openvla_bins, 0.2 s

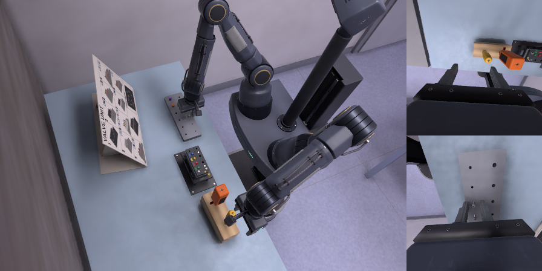R -65 -95 1558, -12 49 87, -91 30 -30, 27. L 131 274 1095, -12 48 87, -41 -82 40, 76. Base. Camera 1349, 12 -49 -86

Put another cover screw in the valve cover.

128 128 128 128 128 128 51 128 128 128 128 128 128 176 128 128 128
